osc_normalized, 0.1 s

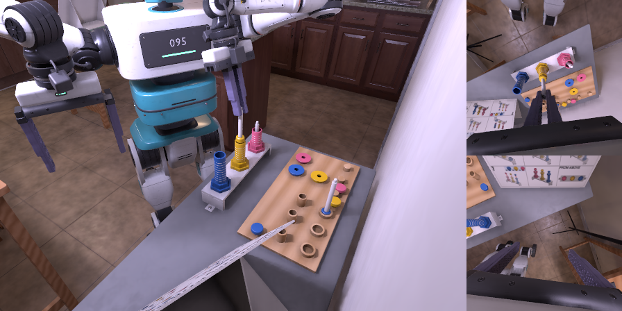R 393 -299 247, 0 0 -100, 0 -100 0, 128. L 362 86 238, 30 8 -95, -26 97 0, 11. Base. Camera 960 -245 626, -69 36 -62, 46 89 0

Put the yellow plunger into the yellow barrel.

[0.000, 0.000, 0.000, 0.000, 0.000, 0.000, -1.00, 0.001, 0.000, -0.063, 0.000, 0.000, 0.000, 1.00, 0.000, 0.000, 0.000]
